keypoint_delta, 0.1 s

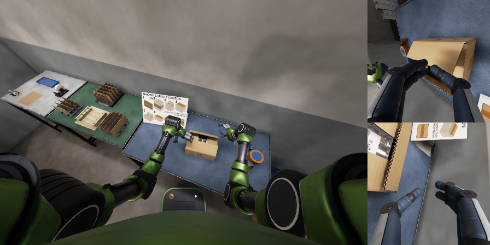R 276 798 461, -39 57 73, -6 -80 59, 26, tips 0 -22 146, 12 21 147, -12 21 147. L 46 809 374, 68 71 -18, -63 69 35, 5, tips 0 12 146, 12 -11 146, -12 -11 147. Base. Head 0 57. Camera 1030, 0 84 54, 100 0 0

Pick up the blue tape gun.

R497491504529512504562510516t500497500i500503500m500503500 L500500500t500501500i500500499m500500500 B500500500 E501500
